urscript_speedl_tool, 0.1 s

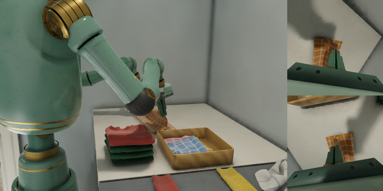R 87 340 1078, 23 96 14, -90 27 -34, 3. L 4 341 1292, 39 90 19, 84 -43 32, 3. Base. Camera 1222, 0 24 97, 100 -1 0

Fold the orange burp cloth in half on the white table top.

speedl(in_tool([-0.001, 0.037, -0.082, -0.19, -0.02, 0.01]), a=5) # right
rq_move(244) # right
speedl(in_tool([0.005, -0.030, -0.085, 0.04, 0.06, 0.04]), a=5) # left
rq_move(245) # left
set_base([0.000, 0.000, 0.00])
